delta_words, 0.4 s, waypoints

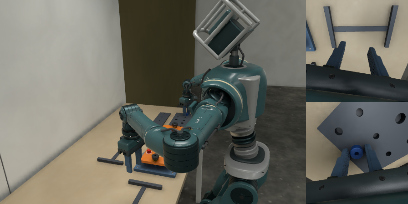R 209 669 1623, -2 100 -1, -70 -2 -71, 33. L -89 533 804, 0 100 1, -54 0 -84, 47. Base. Camera 699, -1 34 94, 100 4 0

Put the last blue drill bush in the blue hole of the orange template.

R right 0 tipaway 0 close 20 B500500500
